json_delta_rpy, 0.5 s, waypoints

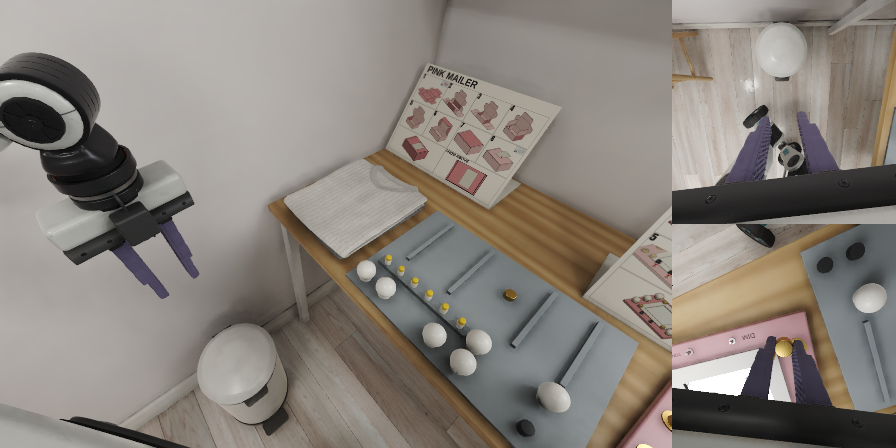R 267 -423 97, 0 0 -100, 93 36 0, 22. L 319 303 224, 0 0 -100, 86 -51 0, 36. Base. Camera 148 19 585, 67 16 -73, 23 -97 0

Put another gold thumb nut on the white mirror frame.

{"right": {"position": {"x": -70.1, "y": -91.1, "z": -0.1}, "rotation": {"roll": 0.2, "pitch": 0.4, "yaw": 14.8}, "grip": 0.00}, "left": {"position": {"x": 0.2, "y": 0.1, "z": 0.0}}}
